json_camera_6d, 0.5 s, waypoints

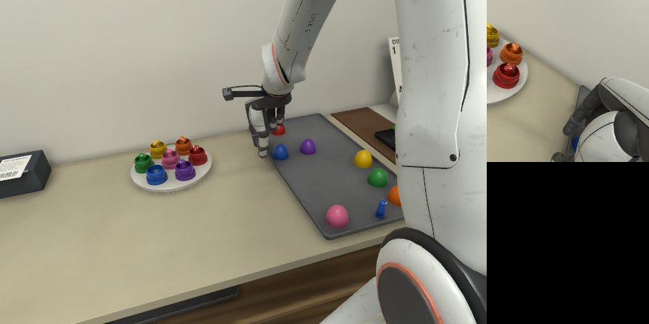R 44 -44 856, 5 83 55, -20 -53 82, 17, tips 21 39 177, 21 94 178, 9 62 105, -14 57 94, -30 55 85. Base. Camera 521, -6 -84 -55
{"arm": {"position": [0.044, -0.044, 0.856], "rotation": [-0.977, 0.155, -0.143, -0.205, -0.531, 0.822], "gripper": 0.017, "thumb": [0.021, 0.039, 0.177], "index": [0.021, 0.094, 0.178], "middle": [0.009, 0.062, 0.105], "ring": [-0.014, 0.057, 0.094], "little": [-0.030, 0.055, 0.085]}, "base": [0.000, 0.000, 0.000]}

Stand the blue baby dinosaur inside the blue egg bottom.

{"arm": {"position": [0.205, 0.005, 0.765], "rotation": [-0.955, 0.207, -0.213, -0.291, -0.507, 0.811], "gripper": 0.017, "thumb": [0.021, 0.040, 0.177], "index": [0.021, 0.093, 0.178], "middle": [0.009, 0.062, 0.105], "ring": [-0.014, 0.057, 0.093], "little": [-0.030, 0.055, 0.085]}, "base": [0.000, 0.000, 0.000]}
